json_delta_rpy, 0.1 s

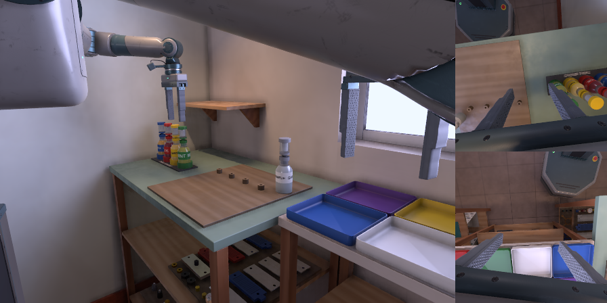R 541 -324 252, 0 0 -100, 0 100 0, 128. L 435 497 249, 0 0 -100, -21 98 0, 80. Base. Camera 133 -619 374, 41 88 -23, 90 -43 -3

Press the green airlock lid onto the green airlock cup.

{"done": true}
